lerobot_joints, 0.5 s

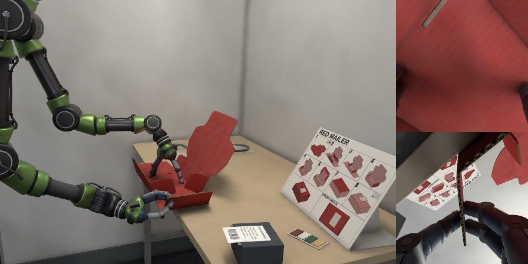R joints -15 -14 75 -96 -51 58, 521 -238 52, 99 -7 15, -3 84 54, 0, tips 0 -6 145, 12 8 147, -12 8 146. L joints -12 15 75 27 -60 134, 592 71 16, 0 1 -100, 64 -77 0, 126, tips 0 75 145, 12 -74 146, -12 -74 147. Torso joints 684. Base. Camera 234 -1253 553, 34 91 -24, 94 -35 2
{"right_j1.pos": -15.0, "right_j2.pos": -14.2, "right_j3.pos": 75.4, "right_j4.pos": -96.2, "right_j5.pos": -51.1, "right_j6.pos": 58.0, "right_grip.pos": 0, "right_thumb_x.pos": 0.0, "right_thumb_y.pos": -5.6, "right_thumb_z.pos": 144.7, "right_index_x.pos": 11.5, "right_index_y.pos": 7.8, "right_index_z.pos": 146.6, "right_middle_x.pos": -11.5, "right_middle_y.pos": 7.6, "right_middle_z.pos": 145.7, "left_j1.pos": -11.6, "left_j2.pos": 15.2, "left_j3.pos": 75.2, "left_j4.pos": 27.2, "left_j5.pos": -60.2, "left_j6.pos": 134.4, "left_grip.pos": 100, "left_thumb_x.pos": 0.0, "left_thumb_y.pos": 75.2, "left_thumb_z.pos": 145.0, "left_index_x.pos": 11.5, "left_index_y.pos": -73.9, "left_index_z.pos": 146.1, "left_middle_x.pos": -11.5, "left_middle_y.pos": -74.3, "left_middle_z.pos": 146.6, "t1.pos": 683.8, "forward.pos": 0.0, "left.pos": 0.0, "turn_left.pos": 0.0}

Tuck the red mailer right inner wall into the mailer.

{"right_j1.pos": -16.1, "right_j2.pos": -13.5, "right_j3.pos": 74.3, "right_j4.pos": -98.3, "right_j5.pos": -53.7, "right_j6.pos": 56.7, "right_grip.pos": 0, "right_thumb_x.pos": 0.0, "right_thumb_y.pos": 23.5, "right_thumb_z.pos": 125.0, "right_index_x.pos": 11.5, "right_index_y.pos": -17.9, "right_index_z.pos": 132.7, "right_middle_x.pos": -11.5, "right_middle_y.pos": -14.6, "right_middle_z.pos": 133.3, "left_j1.pos": -11.3, "left_j2.pos": 14.8, "left_j3.pos": 73.9, "left_j4.pos": 28.7, "left_j5.pos": -58.6, "left_j6.pos": 132.6, "left_grip.pos": 93, "left_thumb_x.pos": 0.0, "left_thumb_y.pos": 73.8, "left_thumb_z.pos": 146.2, "left_index_x.pos": 11.5, "left_index_y.pos": -69.8, "left_index_z.pos": 148.0, "left_middle_x.pos": -11.5, "left_middle_y.pos": -67.7, "left_middle_z.pos": 149.0, "t1.pos": 682.9, "forward.pos": 0.0, "left.pos": 0.0, "turn_left.pos": 0.0}
